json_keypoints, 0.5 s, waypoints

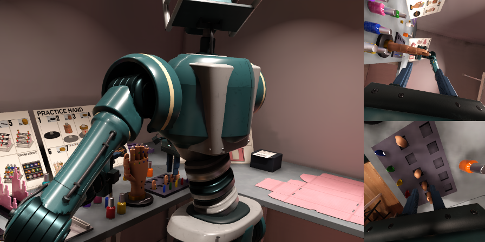R 376 -346 57, 0 1 -100, 98 -19 0, 28. L 291 43 182, 38 -93 0, 0 0 100, 56. Base. Camera -479 772 527, 58 -79 -18, -79 -60 7
{"right": {"points": [375.9, -346.4, 177.2, 352.2, -341.3, 57.2, 399.8, -350.3, 57.2]}, "left": {"points": [245.4, 154.4, 182.7, 290.8, 43.3, 220.5, 290.8, 43.4, 144.5]}, "base": [0.0, 0.0, 0.000]}

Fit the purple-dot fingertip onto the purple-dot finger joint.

{"right": {"points": [376.7, -345.2, 148.7, 348.4, -339.1, 28.7, 405.7, -350.0, 28.8]}, "left": {"points": [245.2, 154.3, 182.9, 290.6, 43.2, 220.8, 290.6, 43.3, 144.7]}}
